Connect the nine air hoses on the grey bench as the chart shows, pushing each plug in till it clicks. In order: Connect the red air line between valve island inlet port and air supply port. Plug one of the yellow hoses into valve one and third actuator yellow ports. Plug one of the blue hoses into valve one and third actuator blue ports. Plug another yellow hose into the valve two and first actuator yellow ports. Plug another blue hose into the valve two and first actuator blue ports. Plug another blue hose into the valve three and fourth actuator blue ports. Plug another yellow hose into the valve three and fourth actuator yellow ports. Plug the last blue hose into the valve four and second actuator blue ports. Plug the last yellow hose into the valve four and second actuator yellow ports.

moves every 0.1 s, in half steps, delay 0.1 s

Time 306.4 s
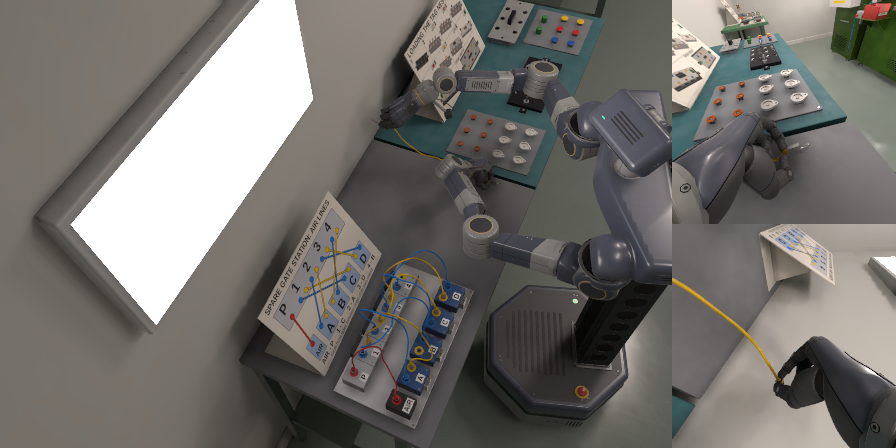C557 R499869583431563536450494414000t515535624i516557625m507544565r490542558l478541553e621846596 L581908545543589484464500407000t517464606i520445608m507455563r490459556l478459551e558846455

R506472440476516485500 L478432447513504515500
R506472440476516487500 L470426437516504520500
R508472440476516487500e481452494 L467424430518504524500t501492496i501507496
R508474440476516487500 L466426428518504524500t502490495i502509495
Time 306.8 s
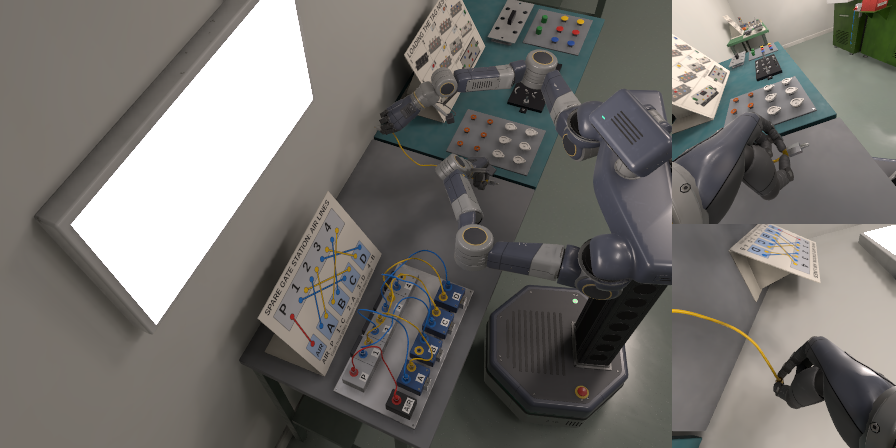C557 R500864570442575531440486421000t515535624i516557625m507544565r490542558l478541553e618836596 L575894535532594492462505407000t517464606i519445607m507455562r490457556l478458551e551836440

R508476438476516489500 L465426430518504524500t502489495i502510495
R508482438476516489500 L467424432520504524500t502488494i502511494
R508490438477514491500e480470490 L467422432519504526500t502486493i502512493
R509496436479514492500 L467422432519504526500t502485492i501513492
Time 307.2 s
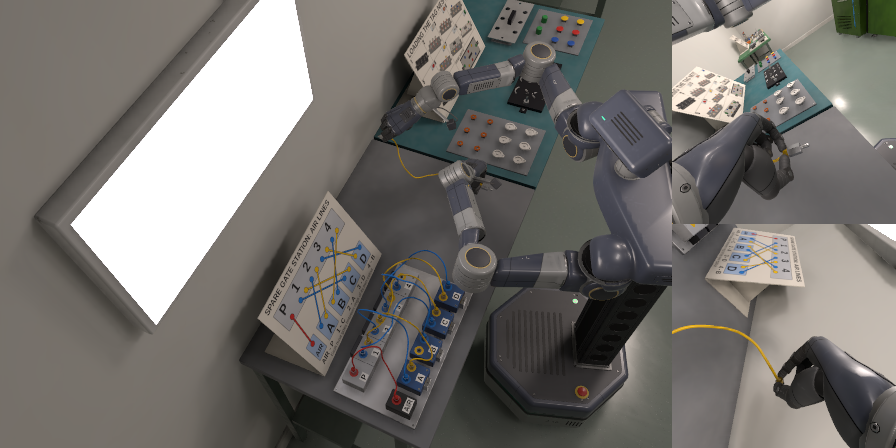C557 R502860557453585523429479433000t515535624i516557625m507544565r490542558l478541553e614827594 L567878521513599505459510410000t517464606i520445608m507455562r490457556l478458551e549824419

R509502435479512492500 L468422434519504526500
R511506435479512492500e471512490 L469426433519504526500
R511506435479512492500e473520493 L465430430517502526500
R509506436480512490500e470504488 L464436425517502526500
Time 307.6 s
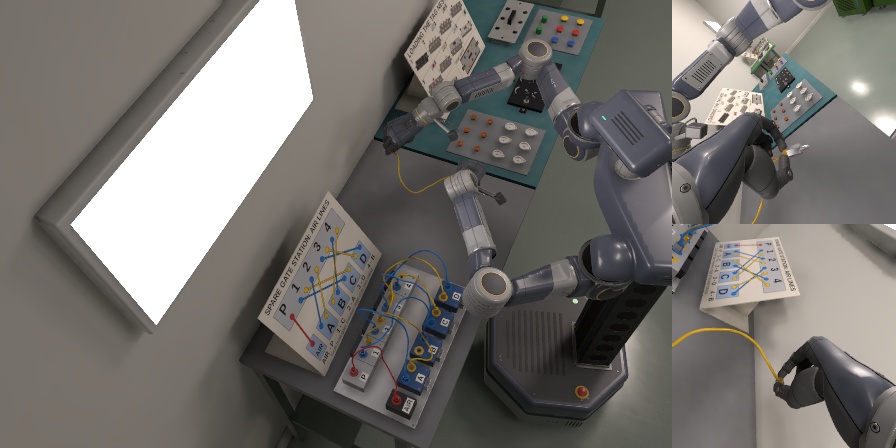C557 R503860545460590515422475442000t515535624i516557625m507544565r490542558l478541553e610824592 L559863508496598518454514412000t516463606i520445608m507455562r490457556l478458551e554816398

R509506436480512490500 L463442419515502526500e536516413
R509504436478512489500 L462448413514500523500e541522416
R509504435478510487500 L461452411514500521500e542536423
R507504436478510487500 L461456411512502521500e540548431
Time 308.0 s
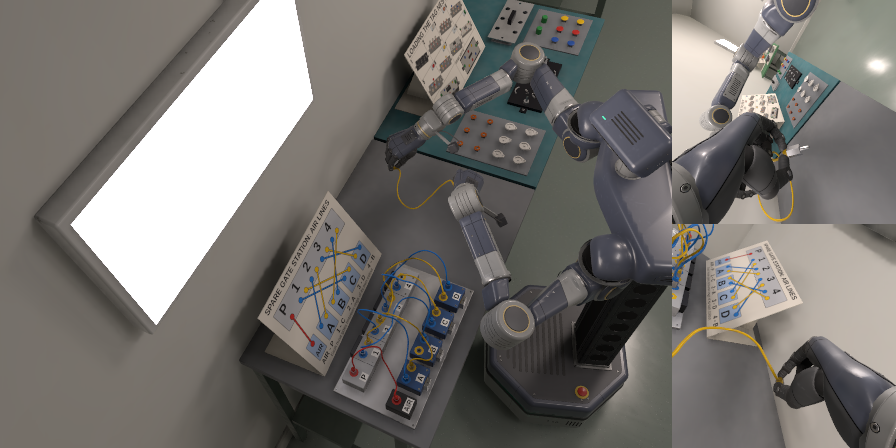C557 R505862529469595502415473455000t515535624i516557625m507544565r490542558l478541553e605824590 L549848490475592532450516415000t516463606i521445608m507455562r490457556l478458551e562818379

R504504440476510487500 L461460409512500523500
R500506441475510485500 L462464407512500523500
R496504440475510485500 L462470405514502523500
R494504440475510485500 L460476402514502523500
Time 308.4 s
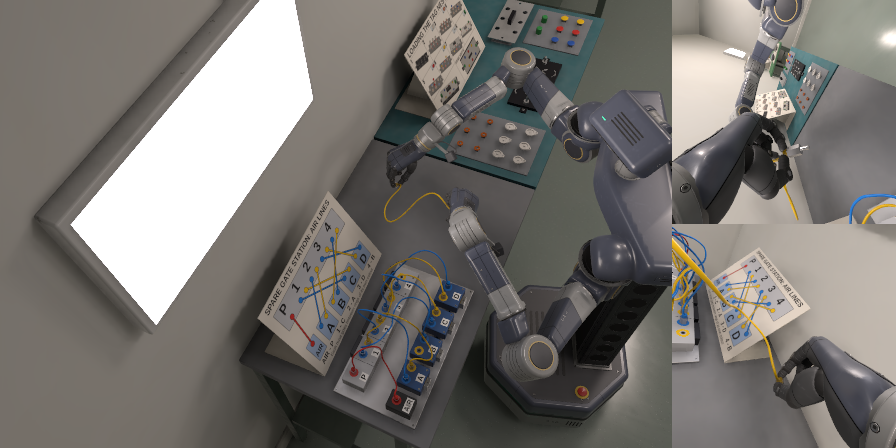C557 R506863515479597487409475467000t515535624i516557625m507544565r490542558l478541553e598825586 L540839470460582540447515417000t516463606i521445608m507455562r490457556l478458551e573827364

R494504440475510483500e462512474 L460482402513500525500
R493506442475508481500e463510472 L463486401513500525500
R491506443475508483500e463512470 L463488401514502523500
R491508443475508483500 L463490401514502523500
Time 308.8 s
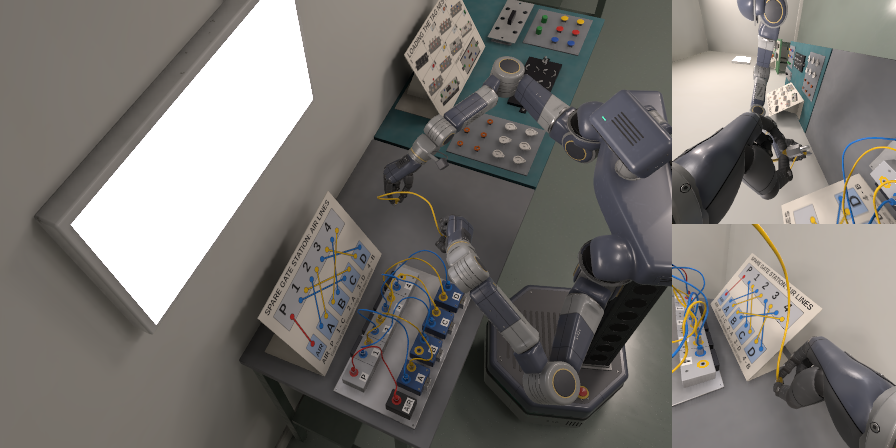C557 R505865501490595469404483478000t515535624i516557625m507544565r490542558l478541553e589828580 L531834449446568549443514419000t516463606i521445608m507455562r490457556l478458551e585840355

R491510445479506484500 L463496401513502525500
R488514447481504484500 L463500401515504526500
R486520446482504486500 L464504403515504526500
R486524448486502487500e469520463 L467514410514504523500
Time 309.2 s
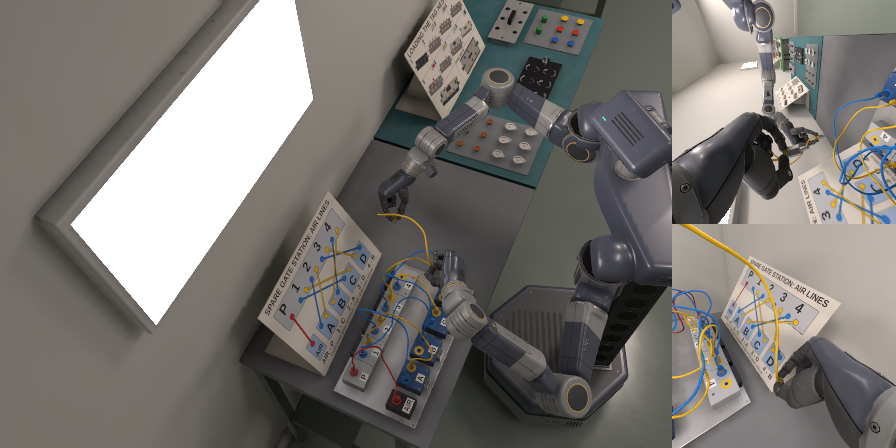C557 R502867488500589454402492484000t515535624i516557625m507544565r490542558l478541553e582832574 L522832427436551558439512422000t516463606i521445608m507455562r490457556l478458551e592852353

R488526451488502489500e469516463 L473528423512502521500
R489528453490502490500 L480544439511502518500
R493534454493500493500 L485560454509502516500t503487493i501512493
R499534455495498495500 L488574467508502512500t503492496i500508496
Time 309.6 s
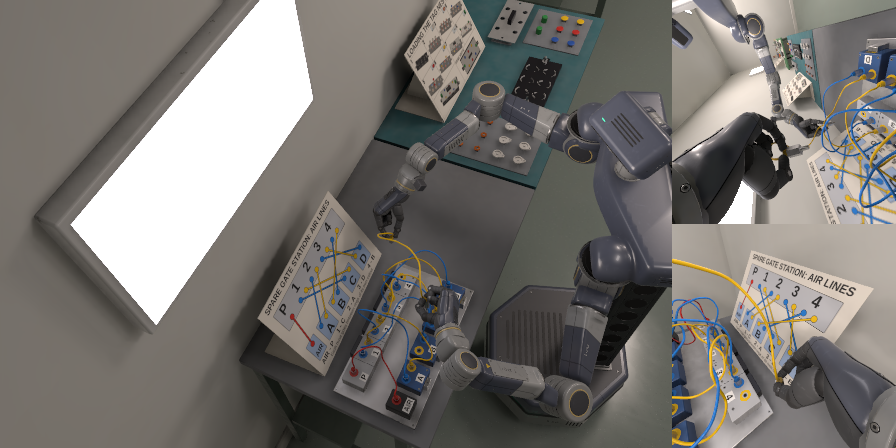C557 R499873476508584446401500486000t515535624i516557625m507544565r490542558l478541553e576837566 L516838409430533564435509424000t516463606i521445608m507455562r490457556l478458551e595862354

R504534458 L492582478504502509500t502493497i500506497
R512530462 L496584487503500507500t502492496i501507496
R522522462e488500479 L499584494501500504500t502493496i501507496
R525516466e493494486 L501580496
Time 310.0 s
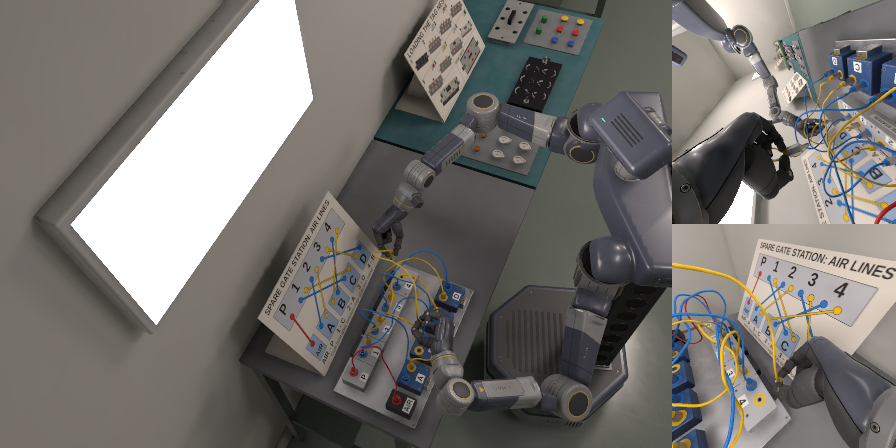C557 R499880468510582444401503485000t515535624i516557625m507544565r490542558l478541553e572841560 L513852404429525566434508426000t517464607i519445608m507455562r490457556l478458551e599872358

R524508472 L502574500500500500500t502491495i502508495
R522504480 L504562503t501491496i501507496
R516502489 L504548503t501492496
R509500496 L502534502
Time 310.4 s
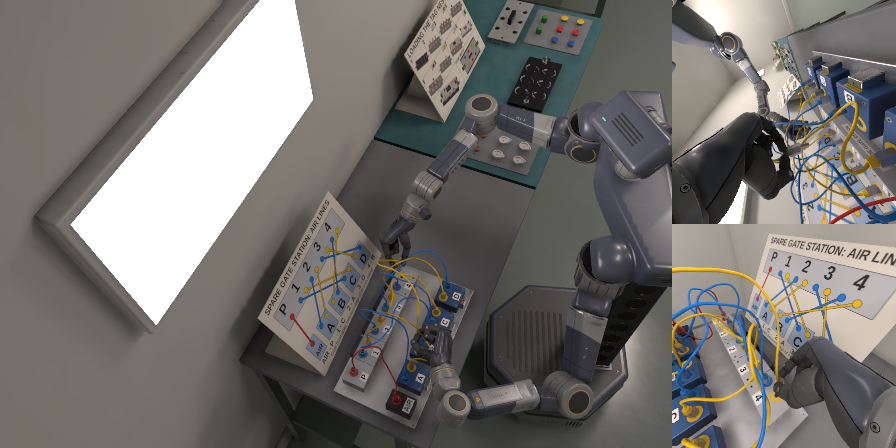C557 R504883460510583445401502485000t515535624i516557625m507544565r490542558l478541553e571840558 L513871403429523566434508426000t517464607i519445608m507455562r490457556l478458551e601879362

L502520500
L502508500
hold
hold
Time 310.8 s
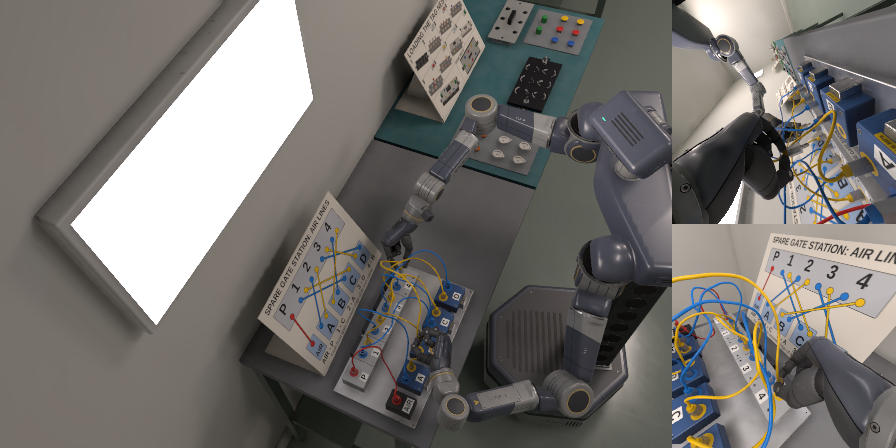C557 R505883459510583445401502485000t515535624i516557625m507544565r490542558l478541553e571840557 L513877403429524566434508426000t517464607i519445608m507455562r490457556l478458551e602881363

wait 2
L504498503
R503498505 L503498507
hold
R503500505
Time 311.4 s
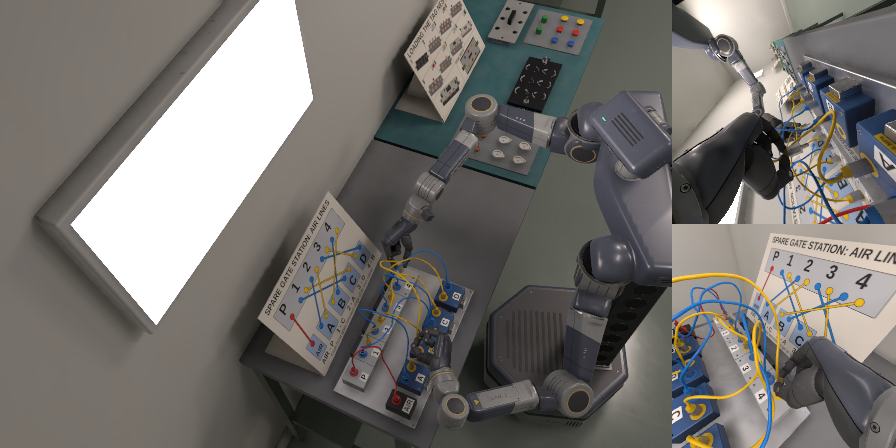C557 R505883460510583445401502485000t515535624i516557625m507544565r490542558l478541553e571840558 L513877403429524566434508425000t517464607i519445608m507455562r490457556l478458551e602881363

R504500503
hold
hold
R504502501 L502506502
R504506499498500502500 L501514504
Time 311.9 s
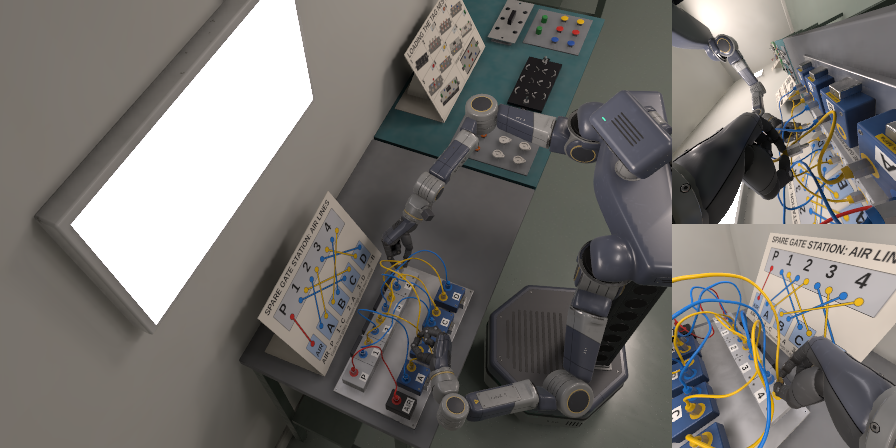C557 R505883460510583444401502485000t515535624i516557625m507544565r490542558l478541553e571840558 L513877403429524566434508426000t517464607i519445608m507455562r490457556l478458551e602881364

R504512499 L501526504
R506514499499500504500 L501536504
R504512499 L502538502
R504510501 L504530503
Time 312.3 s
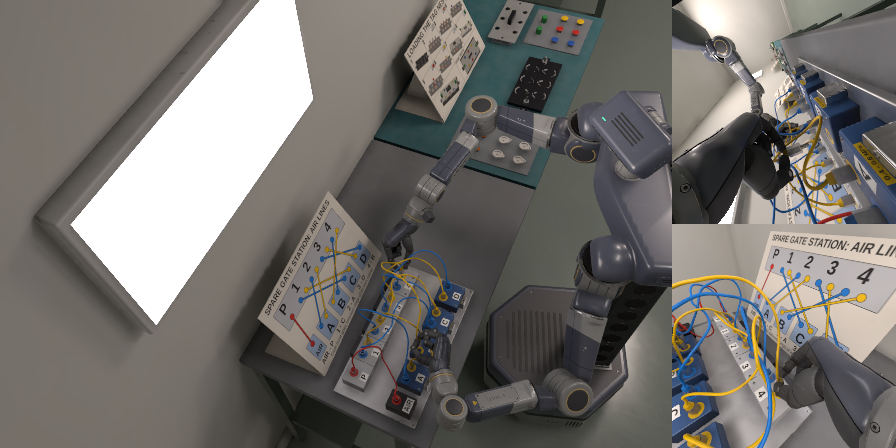C557 R506886459510582444401502485000t515535624i516557625m507544565r490542558l478541553e571842558 L513881404429524566434508426000t517464607i519445608m507455562r490457556l478458551e603883365

R502508500 L504520503
L502512502
L502506502
hold
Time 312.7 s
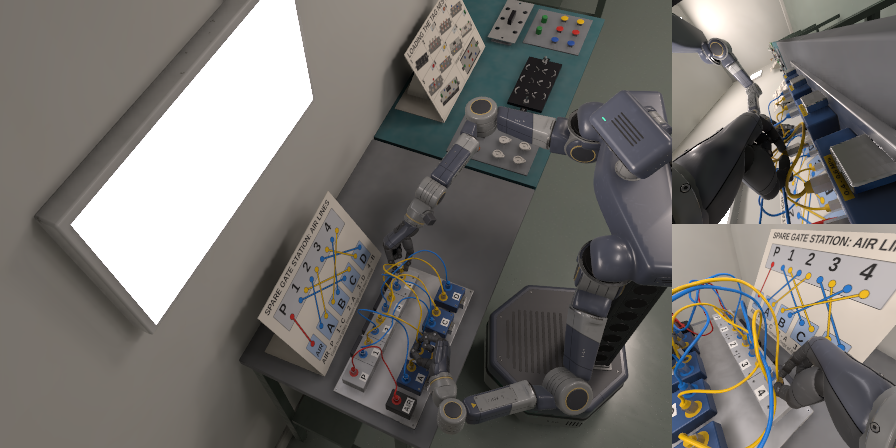C557 R506888459509582444401500485000t515535624i516557625m507544565r490542558l478541553e571843558 L513887404429524566434508426000t517464607i519445608m507455562r490457556l478458551e603885366

hold
L502498500
R504498503
R504500503 L502500500
R502502502 L502502500
R502506502 L502506500
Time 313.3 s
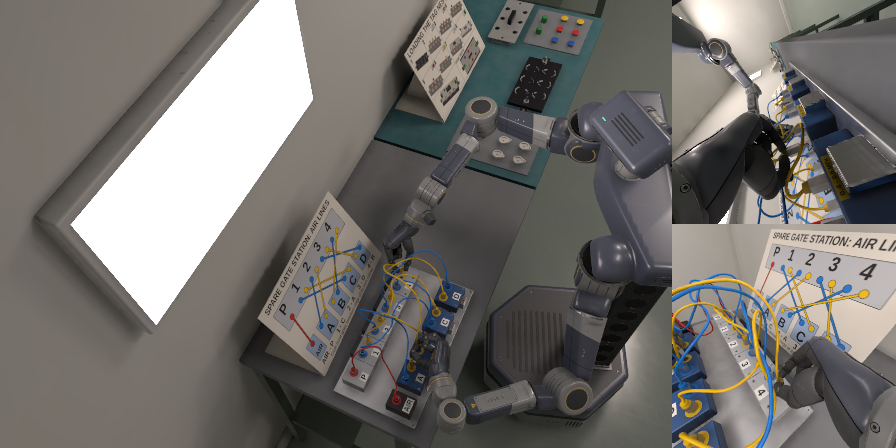C557 R506888459509582444401500485000t515535624i516557625m507544565r490542558l478541553e572843558 L513888404429524566434508425000t516464607i519445608m507455562r490457556l478458551e603885366

R504506503 L504508501
R504506503 L504506501
R502504500 L502504498t502491496
R502504500 L503504496t502490495i502509495
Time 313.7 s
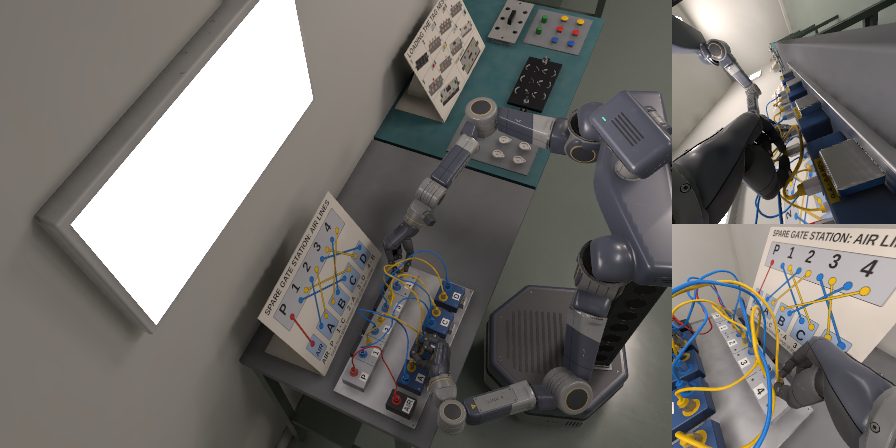C557 R506889459508582444401500485000t515535624i516557625m507544565r490542558l478541553e572844558 L513890403429524566434508425000t516464607i519445608m507455562r490457556l478458551e603885366

Lt503488494i502511494
Rt500507498m500500501 L502502498t503487493i502512493
Rt500508498i501492498 Lt503486492i501514491
Rt500510497i501491497m500500499r499500499l500500499 Lt503485491i500515490
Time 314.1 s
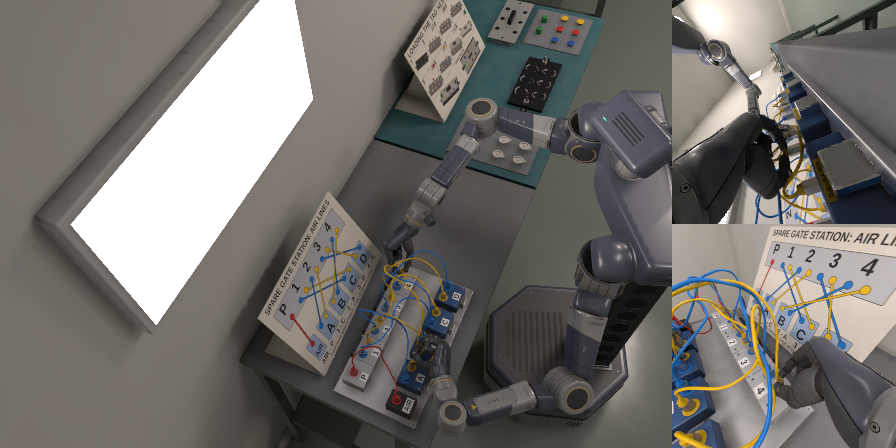C557 R506890459508582444401500485000t515535624i516557625m507544565r490542558l478541553e572844558 L513890403429524566434508426000t517463607i522445609m507455562r490457556l478458551e603885366

Rt501511497i502489496l500501499
Rt501513496i502488495m500501498r500501498
R504508503i502488495e500500500 L500508498504500499500
R504518503m500500499l500500499e502506500 L499516496507500497500
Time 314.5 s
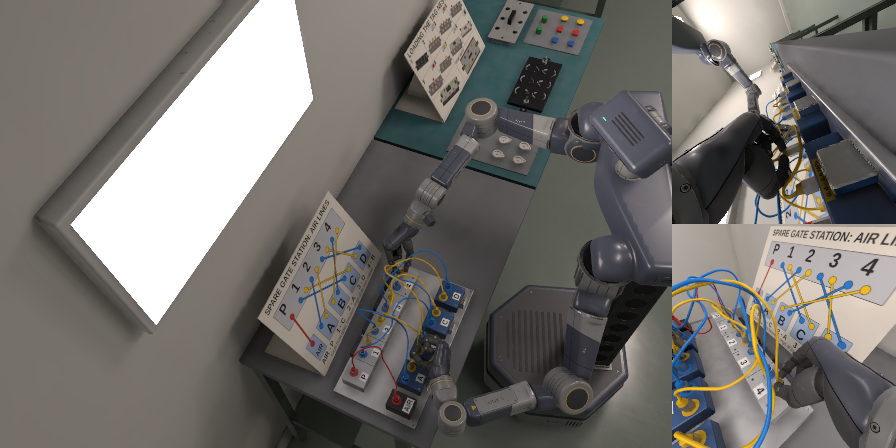C557 R506890459508582444401500485000t515536624i516556625m507545564r490543557l478542552e572844558 L513890403429524566434508425000t516463607i519445608m507455562r490457556l478458551e603885366

R502522502500500500500i502488496m500500499e500510498 L499520496507500497500
R500524500e500510498 L496520497
L496518497
R502518500
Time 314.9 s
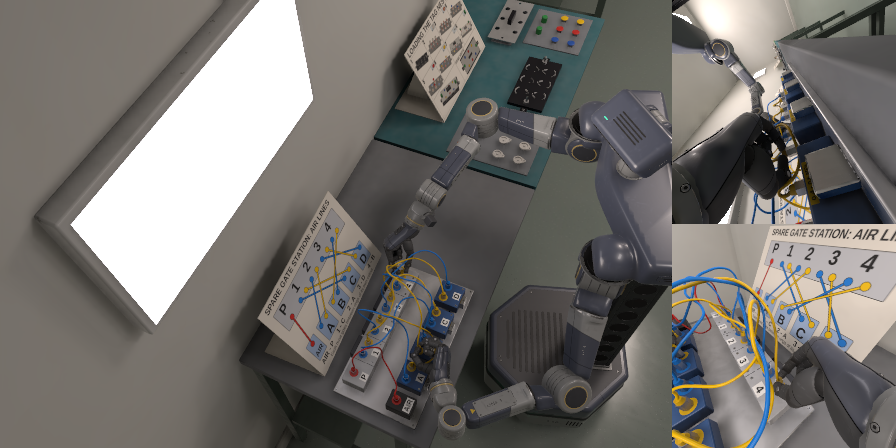C557 R506891460508582443401499485000t516535624i516556625m507545563r490543556l478542551e572845558 L513892402429521567434511426000t514463606i519445609m507455562r490457556l478458551e602885367

hold
hold
R501512496 L500514500
R501510494
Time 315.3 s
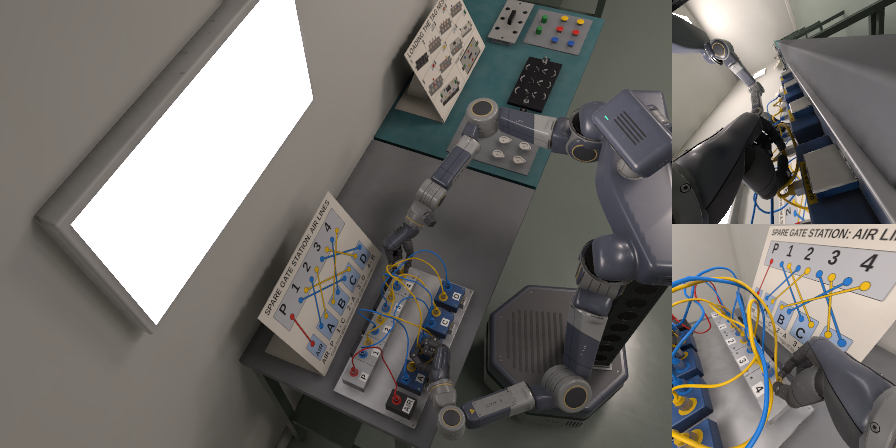C557 R506891460508582443401499485000t516535624i516556625m507545563r490543556l478542551e572845558 L513892402429521567434511426000t514463606i519444609m507455562r490457556l478458551e602885367

R503518496
R504526499 L498514498
R504530501 L498516498
R504532503 L496516497
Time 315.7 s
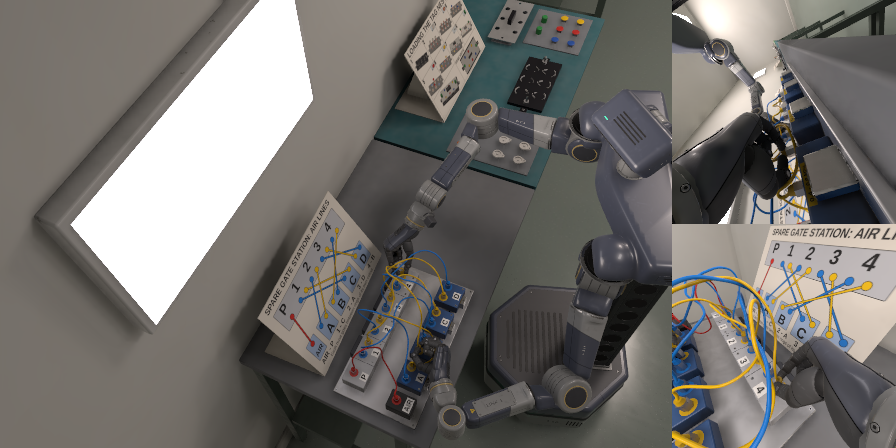C557 R506892459507581442401499485000t517535624i516556625m507545563r490543556l478542551e572845558 L513892402429521567434511426000t514463606i519445609m507455562r490457556l478458551e602885367

L496520497
R502524498 L497524495
R501518496 L499526496
R499510496 L499520496
